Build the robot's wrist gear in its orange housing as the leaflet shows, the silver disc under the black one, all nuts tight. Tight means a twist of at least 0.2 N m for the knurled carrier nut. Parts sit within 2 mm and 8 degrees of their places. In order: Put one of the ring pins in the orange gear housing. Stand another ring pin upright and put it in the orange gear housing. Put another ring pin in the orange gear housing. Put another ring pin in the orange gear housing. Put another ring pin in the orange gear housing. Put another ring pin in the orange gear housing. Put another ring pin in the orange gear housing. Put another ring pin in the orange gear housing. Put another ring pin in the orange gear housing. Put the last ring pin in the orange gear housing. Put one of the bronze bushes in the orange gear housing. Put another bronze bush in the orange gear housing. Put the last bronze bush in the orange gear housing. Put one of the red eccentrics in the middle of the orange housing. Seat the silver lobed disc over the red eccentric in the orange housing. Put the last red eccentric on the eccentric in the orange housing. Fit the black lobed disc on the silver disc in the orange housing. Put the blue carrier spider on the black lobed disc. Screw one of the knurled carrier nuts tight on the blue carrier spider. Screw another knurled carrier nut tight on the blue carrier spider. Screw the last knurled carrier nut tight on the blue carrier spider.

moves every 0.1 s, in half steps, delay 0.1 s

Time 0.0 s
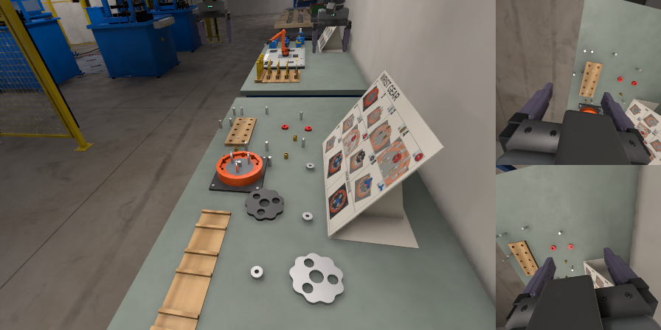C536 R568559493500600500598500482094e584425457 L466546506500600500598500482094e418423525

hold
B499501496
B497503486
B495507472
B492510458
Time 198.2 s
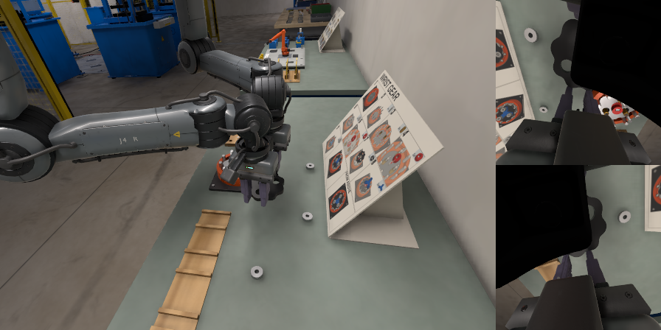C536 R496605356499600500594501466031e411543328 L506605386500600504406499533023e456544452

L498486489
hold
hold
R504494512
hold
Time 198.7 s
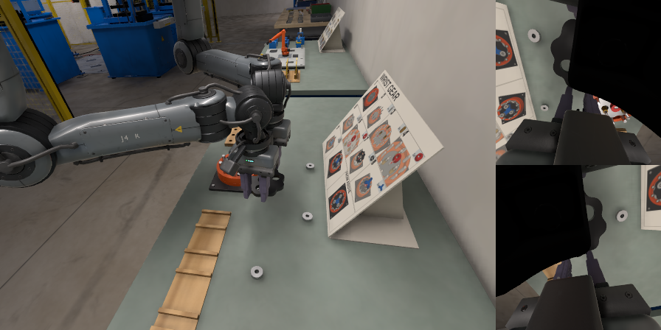C536 R496603356499600498594501467031e412543326 L507603386500600503406499533023e454543452

hold
B499501501
B493506506
B482515515
L493498496496500501500 B470524525
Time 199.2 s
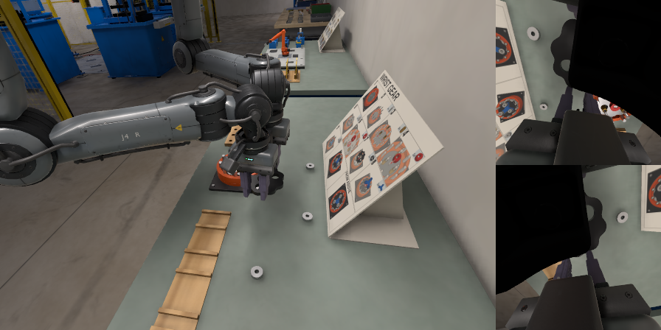C536 R494603363499600498595501469031e411543330 L504603393500600502405500530023e451543456

B462530532
B459532534
B461531532
B467526528
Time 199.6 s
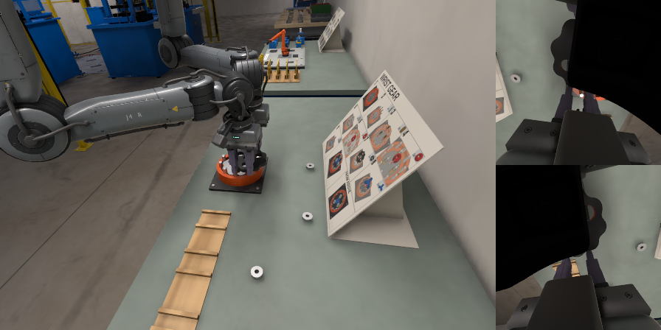C536 R485603386499600498598501478031e405543347 L492604417500600502402499521023e432543476

L499496485 B477518520
B489508509
hold
hold
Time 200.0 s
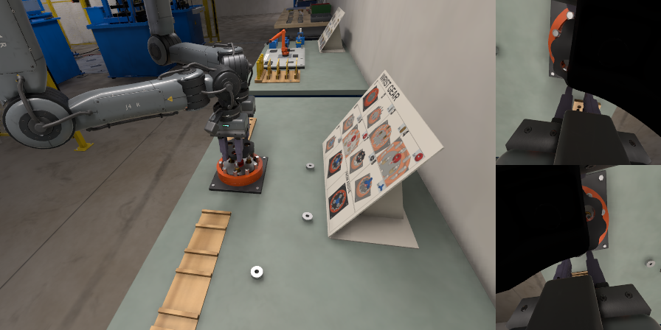C536 R481603395499600498598501482031e403543352 L486604426500600502402500518023e425543483

hold
hold
hold
hold
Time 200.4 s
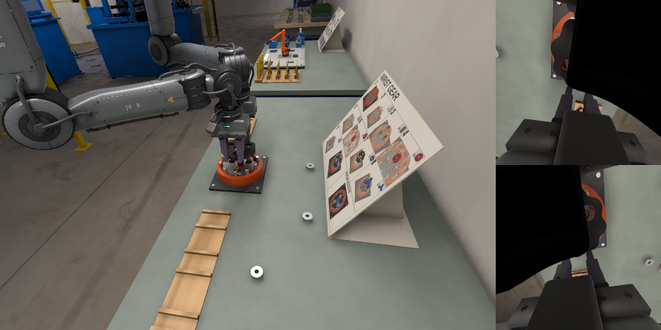C536 R481603395499600498598501482031e403543352 L487603426500600502402500518023e425543483

R502500513503500497500 L498504489494500500500
R501508515 L495510490
R501510515503498497500 L495512490494500498500
R502506513502498494500 L495510490492500497500
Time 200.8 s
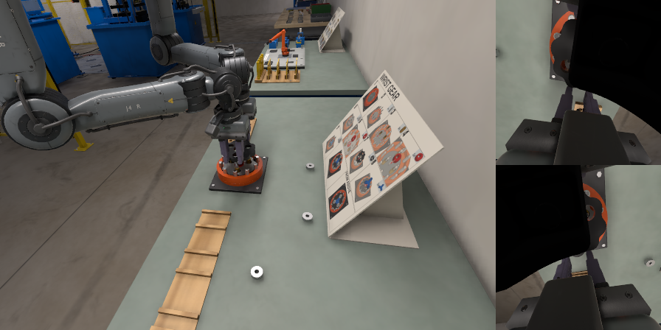C536 R481605395500600497598500482031e403543351 L487606426501600501402501518023e426543486

R502502513 L496504488
hold
R502496511504500499500
hold
